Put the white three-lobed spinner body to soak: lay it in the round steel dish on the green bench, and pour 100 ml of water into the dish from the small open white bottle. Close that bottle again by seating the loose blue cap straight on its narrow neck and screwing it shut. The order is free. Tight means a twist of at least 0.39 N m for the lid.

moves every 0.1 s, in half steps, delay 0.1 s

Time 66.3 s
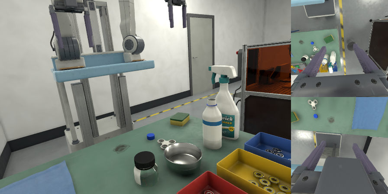C513 R447489384500600500417500445080e413399444 L549469471500600500583500555080e483398503

hold
R500504500 L500504500
R500516500e500518500 L500516500e500518500
R500534500e500536500 L500536500e500536500
R500554500e500550500 L500554500e500550500
R500566500e502556497 L500566500e500554500
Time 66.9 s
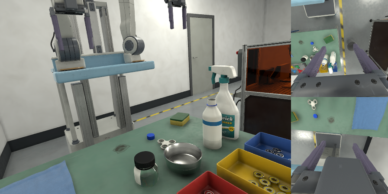C513 R447492384500600500417500445080e413403443 L549472471500600500583500555080e483403503

R500564500e502556497 L500564500e500556500
R500560500e501556498 L500560500e500556500
R500558500e500556500 L500558500e500556500
R500556500e500556500 L500554500e500556500
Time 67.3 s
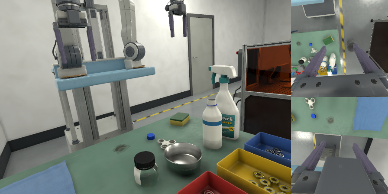C513 R447502384500600500417500445080e414412443 L549482471500600500583500555080e483412503

R500552500e499556502 L500552500e500556500
R500540500e497554505 L500540500e499556502
R500524500 L500526500
hold
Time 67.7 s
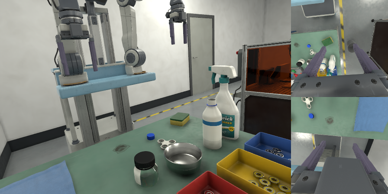C513 R447510384500600500417500445080e413420443 L549490471500600500583500555080e483420503

hold
hold
hold
L495510490
L488524478500498500500
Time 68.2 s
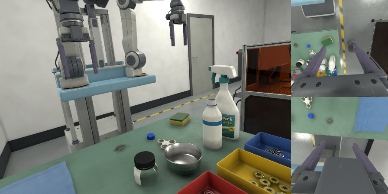C513 R447511384500600500417500445080e413421443 L549491471500600500583500555080e483421503

L477546454500496500500
L466568434500494500494
L460584418
L455592407500496500496
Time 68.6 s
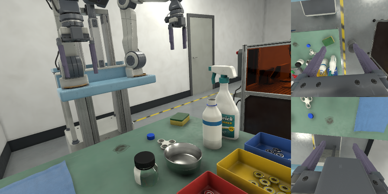C513 R447511384500600500417500445080e413421443 L545499463500600500582500557074e486421502

L454596404500496500500
L452598403497496501495
L452598403497496501500
L451598402497496501496
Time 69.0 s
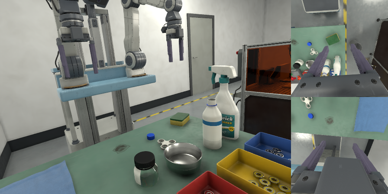C513 R448511384500600500417500445080e413421443 L538514448500600501581500559065e492421495

L451598402
L451600402498498499495
L451600402498498499500
L452600401497496501496
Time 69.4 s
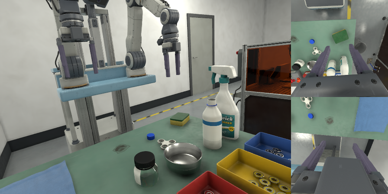C513 R447511384500600500417500445080e413421443 L530530433500600501580499560056e499424481

L453598402
L453598402499496502496
L453598402
L452600401498496499500
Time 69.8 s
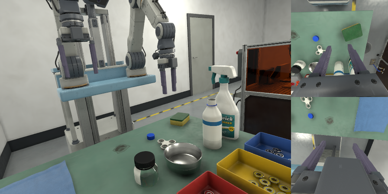C513 R447511384500600500417500445080e413421443 L523546417500600501579500562048e502432463

L452600401
L453600402498496499500
L454596404499496502500
L458590409499496502503
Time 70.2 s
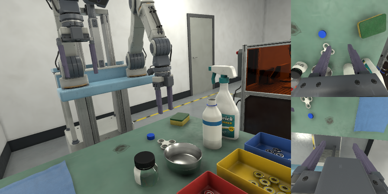C513 R447511384500600500417500445080e413421443 L515562401500600501578499563048e501445445

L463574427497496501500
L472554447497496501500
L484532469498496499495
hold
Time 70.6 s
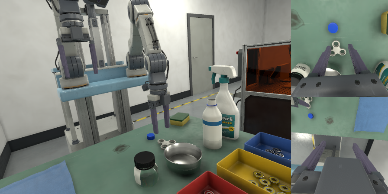C513 R447511384500600500417500445080e413421443 L509573390500600500576500565047e499455436

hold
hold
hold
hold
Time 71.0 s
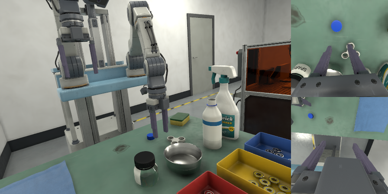C513 R447511384500600500417500445080e413421443 L509575389500600500576500566046e499456436

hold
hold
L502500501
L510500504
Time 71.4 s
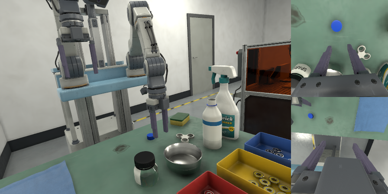C513 R447511384500600500417500445080e413421443 L509575389500600500576500566046e499455436

L522500509
L546500517500498500500
L565500525500496500500
L574504528500494500500
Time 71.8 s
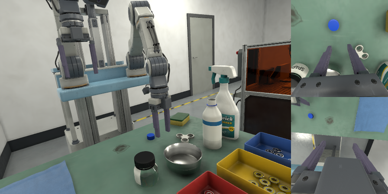C513 R447511384500600500417500445080e413421443 L513575390500600500575500566046e503455437

L573512527500494500500
L557524522
L540536516
L521538508
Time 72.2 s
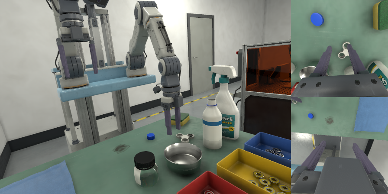C513 R447511384500600500417500445080e413421443 L524577394500600500573500568046e509457438

L510536504
L503526502
L502518501
hold
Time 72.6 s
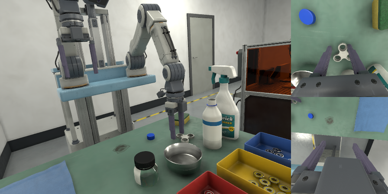C513 R447511384500600500417500445080e413421443 L526581395500600500573500568046e510459436

L500514500499500502460
L499514502499500502460
R500500500 L497514501499500502462
L501500498500500500508
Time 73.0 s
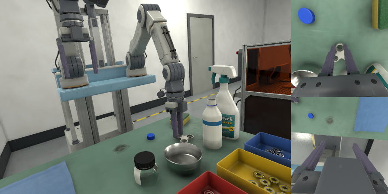C513 R448511384500600500417500445080e413421443 L526581395501600500573500568002e510459436

R500500500
hold
hold
hold
L500496500500500500486
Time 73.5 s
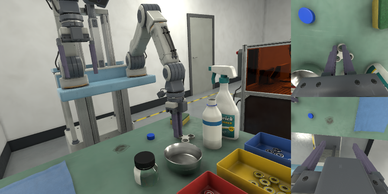C513 R447511384500600500417500445080e413421443 L526581395501600500573500568014e510459436

L500492500500500500495
L502484501
L503478499500498500522
L507478500500496500500
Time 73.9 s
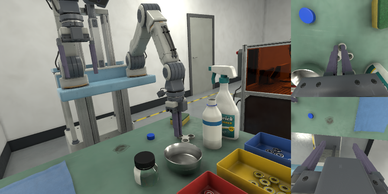C513 R447511384500600500417500445080e413421443 L526580395501600500573500568023e510458437

L509482501500494500514
L509488501
L509492501500496500500
hold
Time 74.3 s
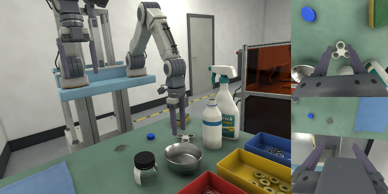C513 R447511384500600500417500445080e413421443 L528577395501600500571500570045e511456438

hold
hold
L500498500500500500504
hold
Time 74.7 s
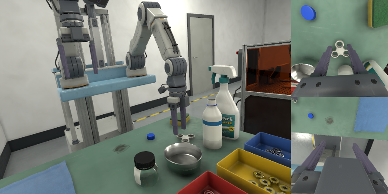C513 R447511384500600500417500445080e413421443 L528577395501600500571500571045e511456438

L500500500500500500497
hold
hold
hold
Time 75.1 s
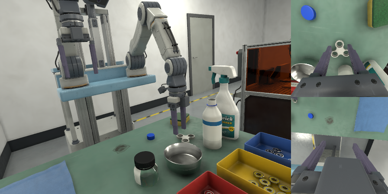C513 R447511384500600500417500445080e413421443 L528577395501600500571500571046e511456438

hold
L500504500
L500510500
L500518500
L500524500
L498524499
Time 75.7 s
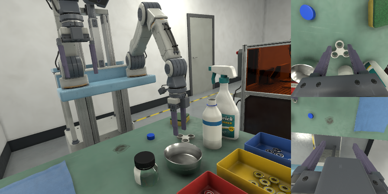C513 R447511384500600500417500445080e413421443 L528579395501600500571500571046e511458437

L498522499
L500518500
L500516500
hold
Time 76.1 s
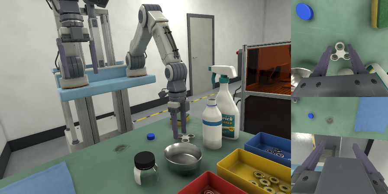C513 R447511384500600500417500445080e413421443 L528582395501600500571500571046e512460436

L500506500
hold
hold
L500500500500500500460
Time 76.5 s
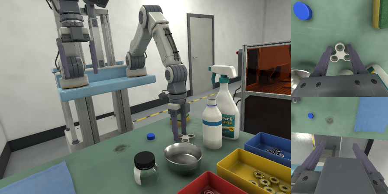C513 R447511384500600500417500445080e413421443 L528583395501600500571500571046e512461436

L500500500500500500460
L500500500500500500471
hold
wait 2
L499486497499498502500
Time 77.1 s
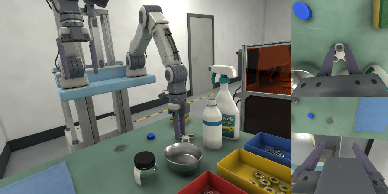C513 R447511384500600500417500445080e413421443 L528583395501600500571500571028e512461436

L499470494499496502500
L497440486500494500500
L492418476500492500500
L486406455500488500500
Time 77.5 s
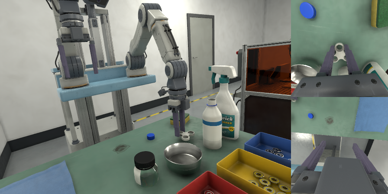C513 R447511384500600500417500445080e413421443 L528576393500600500569500573028e510457438

L481408436500486500500
L477420417502484501500
L472438402500484500500
L470462391500484500500
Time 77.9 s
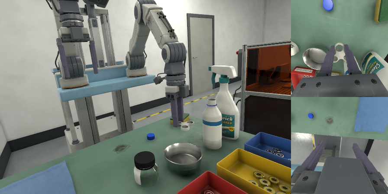C513 R447511384500600500417500445080e413421443 L524562381500600500562500578028e506455437

L466486386500484500500
L470512391500482500500
L472532402500482500500
L480542428497484501500
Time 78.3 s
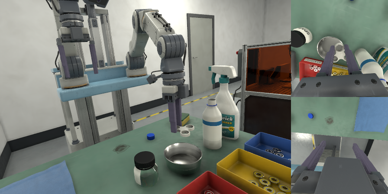C513 R447511384500600500417500445080e413421443 L519562363500600501554499584028e504470428

L486540451497488501500
L493526474
L496514488
hold
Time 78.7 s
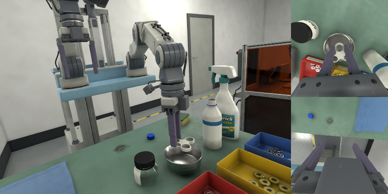C513 R447511384500600500417500445080e413421443 L518567357500600500550500587028e503479425

hold
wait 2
L500508500
L500518500
L498534499
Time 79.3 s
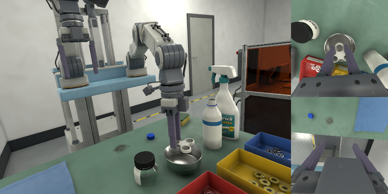C513 R447511384500600500417500445080e413421443 L517568357500600500550500587028e503479424

L497548498
L497556498
L497558498
L498548499
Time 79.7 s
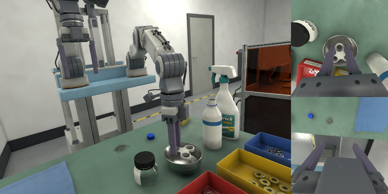C513 R447511384500600500417500445080e413421443 L517575357500600500550500587028e503485423

L498536499
L498524499
L500514500500500500514
L500508500500500500511
